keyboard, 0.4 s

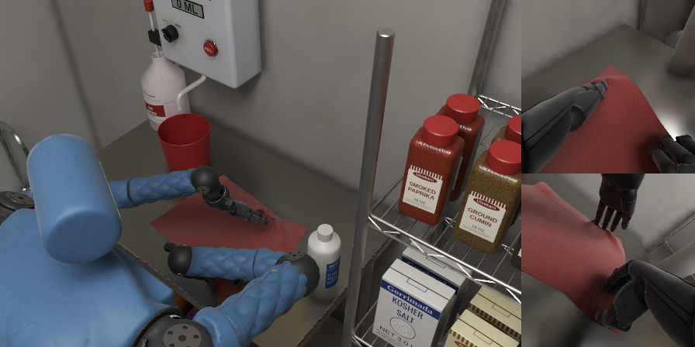R -146 1199 874, 0 100 0, 82 0 58, 40, tips 17 19 123, 26 75 124, 6 75 125, -15 76 121. L -109 1155 992, -6 92 -39, -66 -33 -67, 28, tips 58 -103 74, 33 -143 96, 6 -153 101, -22 -144 97. Camera 2116, -3 68 73, 100 4 0

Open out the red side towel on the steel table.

R> z2 thumb -1 0 0 L> d4 f26 w14 x1
